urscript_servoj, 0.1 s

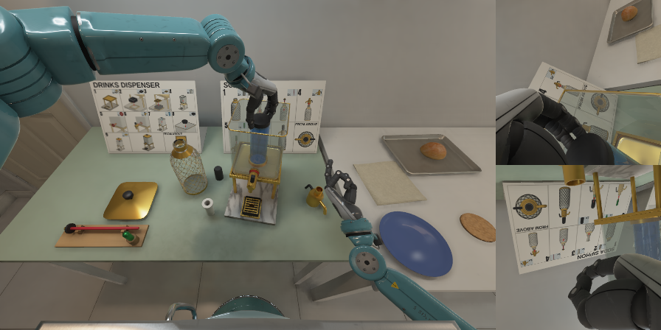R joints -10 40 -28 119 -98 -40 -5, 449 -278 990, 72 -43 55, 65 71 -28, 0, tips 33 78 94, 29 110 121, 5 40 64. L joints 112 13 -105 79 93 -48 24, 565 -35 1064, -1 1 -100, -71 71 2, 53, tips 16 -10 124, 22 -80 126, 3 -78 125. Torso joints 320. Base. Head 0 50. Camera 141 0 1371, 64 0 -77, 0 -100 0
servoj([-0.1667, 0.6966, -0.4902, 2.0823, -1.7144, -0.7051, -0.0916]) # right
rq_move(255) # right
set_thumb([0.033, 0.078, 0.094]) # right
set_index([0.029, 0.110, 0.121]) # right
set_middle([0.005, 0.040, 0.064]) # right
servoj([1.9527, 0.2241, -1.8309, 1.3774, 1.6174, -0.8413, 0.4215]) # left
rq_move(113) # left
set_thumb([0.016, -0.010, 0.124]) # left
set_index([0.022, -0.080, 0.126]) # left
set_middle([0.003, -0.078, 0.125]) # left
set_torso([0.320])
set_base([0.000, 0.000, 0.0000])
set_head([-0.0003, 0.8736])

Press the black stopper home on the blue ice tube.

servoj([1.9525, 0.2235, -1.8307, 1.3764, 1.6178, -0.8415, 0.4206]) # left
rq_move(75) # left
set_thumb([0.016, -0.003, 0.124]) # left
set_index([0.022, -0.089, 0.126]) # left
set_middle([0.003, -0.088, 0.125]) # left
